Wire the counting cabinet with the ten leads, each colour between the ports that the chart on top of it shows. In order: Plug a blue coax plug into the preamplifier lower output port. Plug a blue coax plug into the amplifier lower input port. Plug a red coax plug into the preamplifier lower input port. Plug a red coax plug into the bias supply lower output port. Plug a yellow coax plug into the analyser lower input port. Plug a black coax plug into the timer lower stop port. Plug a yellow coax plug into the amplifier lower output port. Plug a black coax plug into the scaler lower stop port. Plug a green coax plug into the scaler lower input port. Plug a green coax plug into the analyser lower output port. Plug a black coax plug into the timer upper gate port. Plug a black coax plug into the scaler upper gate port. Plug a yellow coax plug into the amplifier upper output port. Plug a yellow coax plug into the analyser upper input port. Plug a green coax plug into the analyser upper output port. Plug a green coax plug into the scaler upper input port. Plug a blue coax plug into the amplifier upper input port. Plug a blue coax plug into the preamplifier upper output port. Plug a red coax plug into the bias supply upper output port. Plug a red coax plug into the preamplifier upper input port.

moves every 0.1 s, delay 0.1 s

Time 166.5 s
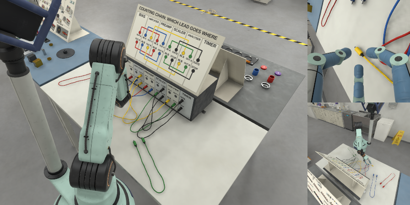C546 R427717461443560556542580457031t500477646i520512647m480512647e466597396

R497513496503497501500
hold
hold
hold
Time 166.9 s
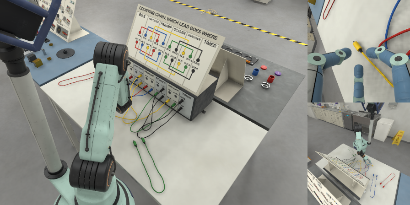C546 R426720460441558556542582461031t500477646i520512647m480512647e466601399

R490503505496500497500t500503499i496498498m505497498
R480506510493501493500t500512495i484491492m516490492
R479508510492501492500t500504499i494497498m506496498
R485510507493501492500t500513494i484491491m516491491
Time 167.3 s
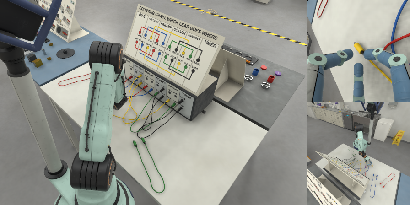C546 R420722463446566552548575454010t500485643i511506642m490505642e460600399

R491511504495501494500t500499501i502501501m499501501
R494510503496501495500t500508497i491495496m510495495
R497509502t500492505i510506506m490507506
R499507501m490506505
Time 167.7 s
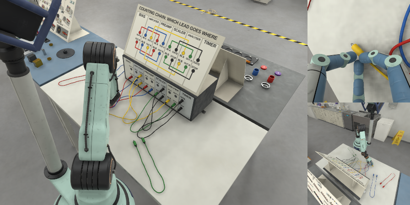C546 R417727465451573548552568449002t500489643i507503641m493503641e456601400

hold
Ri510508506
R499502501i509508505m496503502
Ri509508505
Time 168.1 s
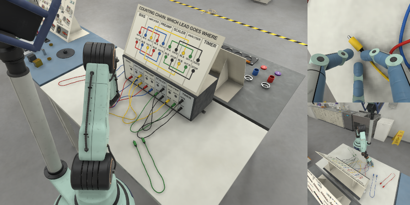C546 R417727465451573548552568449017t500481647i513505644m485508645e456602401

Ri510509505m496504502
Ri510510506
R500502500i511511506m495504503
R500497501i512511506m495505503
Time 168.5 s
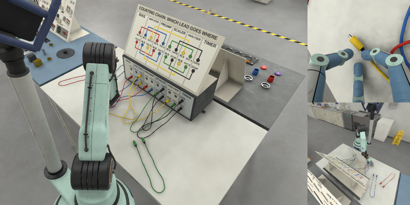C546 R417727465451573548552568449019t500481647i514506645m484508646e456601401

R501493503i512512506
R501494505i510511504m498502501
R501499506m502499499
R501505507i504505501m503498499
